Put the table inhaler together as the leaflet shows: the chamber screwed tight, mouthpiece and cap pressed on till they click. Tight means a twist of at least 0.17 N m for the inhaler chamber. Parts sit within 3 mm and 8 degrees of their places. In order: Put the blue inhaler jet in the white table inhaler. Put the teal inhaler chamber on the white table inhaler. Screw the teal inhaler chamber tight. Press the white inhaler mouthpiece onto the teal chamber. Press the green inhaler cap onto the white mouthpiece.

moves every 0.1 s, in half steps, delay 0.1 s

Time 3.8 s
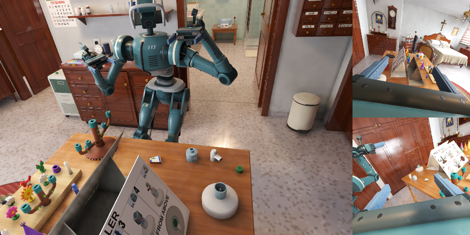C534 R394603534568507427427513433110e359667605 L499563481463507407407504537110e559623525

hold
L506514492
L512534481
L524560464
L536582452500500500496
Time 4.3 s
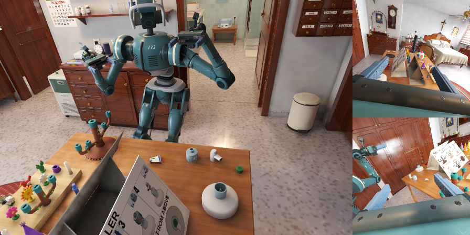C534 R394603534568507427427513433110e359667605 L501568478463507407407504538110e557629525

L541596446509496497500
L541600446523492492494
L538602449536488488500
L532606451547484484494
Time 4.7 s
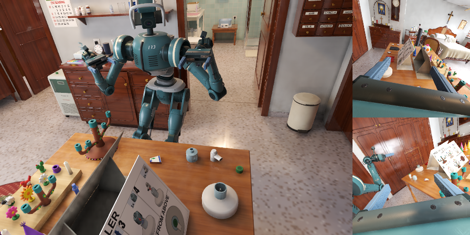C534 R394603534568507427427513433110e359667605 L510589467466519408406503535100e547650531

L524608454552482484500
L515608457554484486494
L504606456555484488500
L493604456554484490494
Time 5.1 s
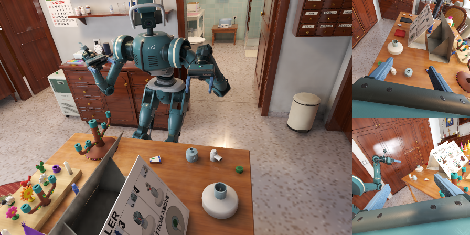C534 R394603534568507427427513433110e359667605 L514613456481557420403503524088e553645533

L486604458554484490500
L479600463554484492500e484452448
L471600465557484493500e449480433
L460602465558484497500e423496425
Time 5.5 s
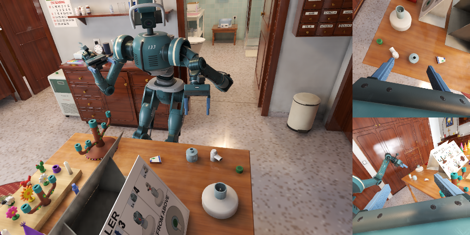C534 R394603534568507427427513433110e359667605 L511636447495586449401502513082e554633525

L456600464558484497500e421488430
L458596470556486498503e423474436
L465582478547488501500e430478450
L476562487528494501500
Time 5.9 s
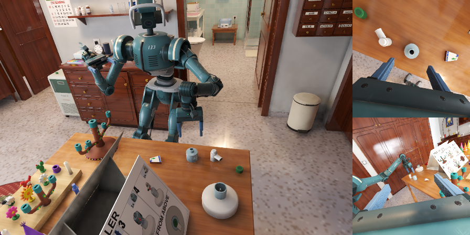C534 R394603534568507427427513433110e359667605 L503656441501599486400501502082e538630509

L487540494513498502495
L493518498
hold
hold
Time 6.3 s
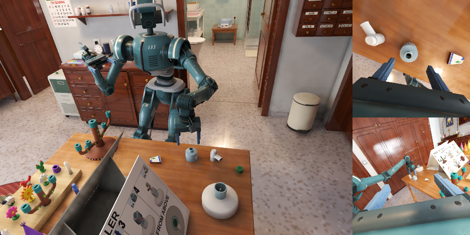C534 R394603534568507427427513433110e359667605 L500666439500600501400500499080e530629505

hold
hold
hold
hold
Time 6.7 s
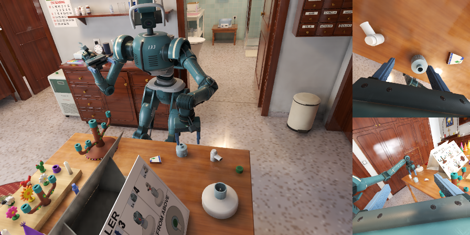C534 R394603534568507427427513433110e359667605 L500666439500600500400500499080e530630505

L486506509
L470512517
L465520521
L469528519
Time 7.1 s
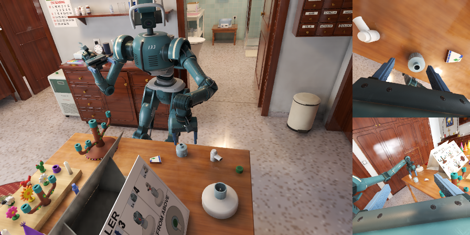C534 R394603534568507427427513433110e359667605 L496668442500600500400500499080e530631506

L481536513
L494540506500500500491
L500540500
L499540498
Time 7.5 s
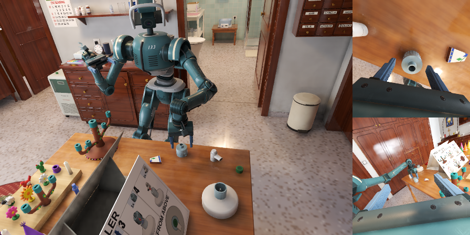C534 R394603534568507427427513433110e359667605 L493676444500600500400500499072e530635507

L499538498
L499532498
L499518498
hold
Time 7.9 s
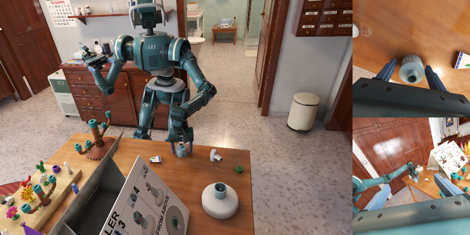C534 R394603534568507427427513433110e359667605 L492683443500600500400500499071e529637508

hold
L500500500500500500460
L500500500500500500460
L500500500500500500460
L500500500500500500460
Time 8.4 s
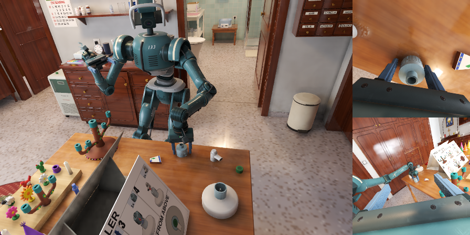C534 R394603534568507427427513433110e359667605 L492683443500600500400500499060e529637508

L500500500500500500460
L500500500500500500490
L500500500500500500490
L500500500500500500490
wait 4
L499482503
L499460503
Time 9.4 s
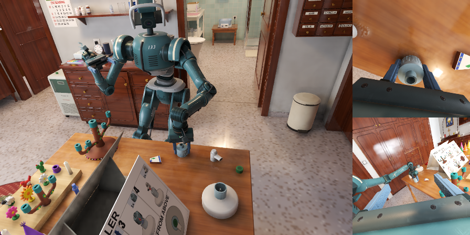C534 R394603534568507427427513433110e359667605 L492683443500600500400500499052e529637508

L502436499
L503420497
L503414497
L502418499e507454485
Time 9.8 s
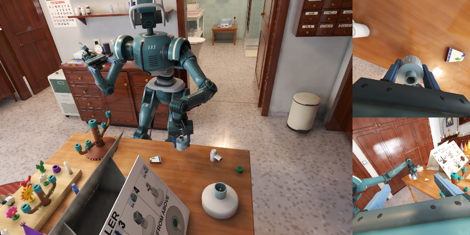C534 R394603534568507427427513433110e359667605 L493670443500600500400500499052e530633507

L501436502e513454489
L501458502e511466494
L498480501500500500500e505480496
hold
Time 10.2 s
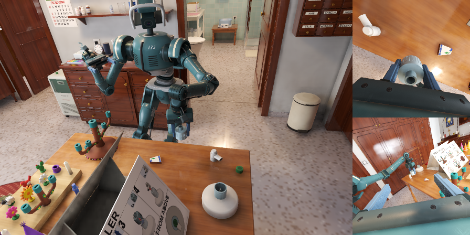C534 R394603534568507427427513433110e359667605 L493657443500600500400500499052e532624504

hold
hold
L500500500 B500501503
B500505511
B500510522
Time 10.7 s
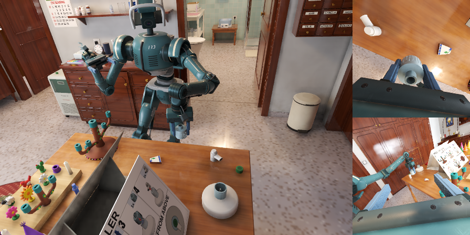C534 R394603534568507427427513433110e360667605 L493655444500600500400500499052e532623504

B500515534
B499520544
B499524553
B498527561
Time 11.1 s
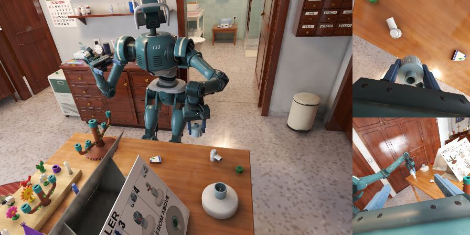C534 R407603526575507434434513426110e366667593 L515655445501600500401501489052e548623509

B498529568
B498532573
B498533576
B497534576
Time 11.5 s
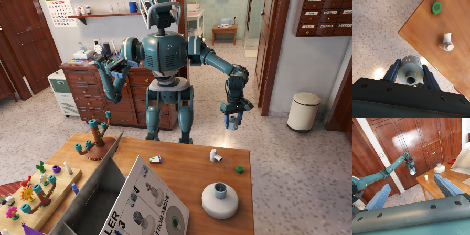C534 R437603513587507451450513414110e383667570 L559655456500600500405500469052e578623526

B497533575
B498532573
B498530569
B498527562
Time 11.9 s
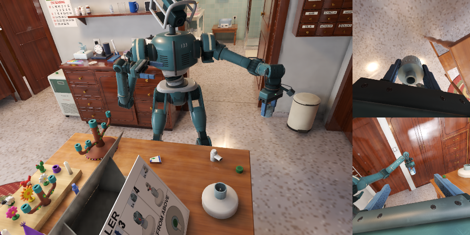C534 R474603506596507472472513405110e408667550 L606656479500600500415500448052e608623551

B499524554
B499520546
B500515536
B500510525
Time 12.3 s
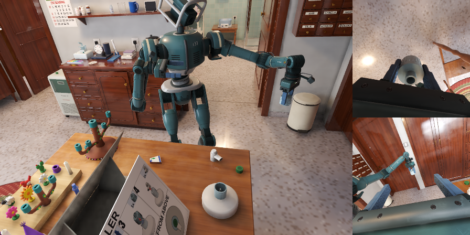C534 R502603507599507489488513402110e429667538 L636656503500600500425500434052e626623574

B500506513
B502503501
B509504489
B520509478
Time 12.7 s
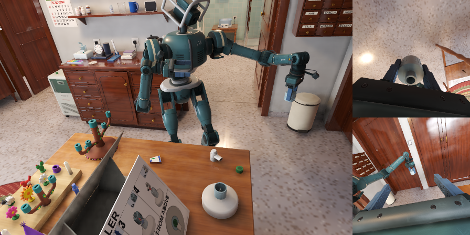C534 R509603508600507494493513401110e435667536 L643656510500600500428500430052e630623581

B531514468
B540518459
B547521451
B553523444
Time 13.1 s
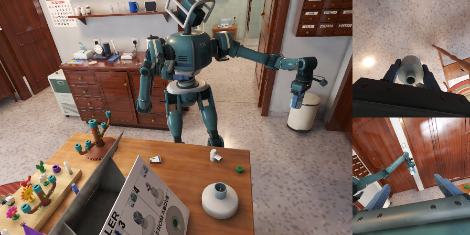C534 R508603497598507484483513402110e438667532 L642656487500600500422500437052e636623558

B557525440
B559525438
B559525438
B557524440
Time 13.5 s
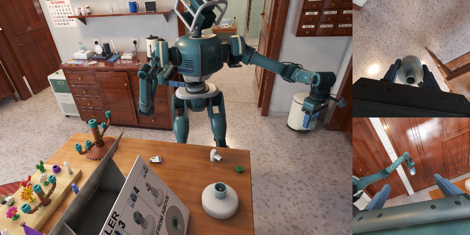C534 R505603476594507467466513407110e442667523 L635656442500600500412500453052e642623513

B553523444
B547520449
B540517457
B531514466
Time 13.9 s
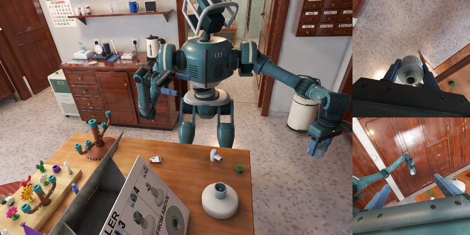C534 R499603457587508451450513414110e444667514 L620656400500600500405500469052e639623470

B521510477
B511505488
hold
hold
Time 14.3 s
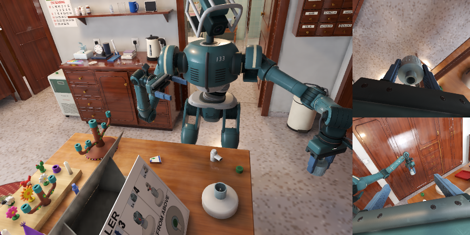C534 R494603449583507445444513418110e445667510 L612656384500600500403501476052e636623451

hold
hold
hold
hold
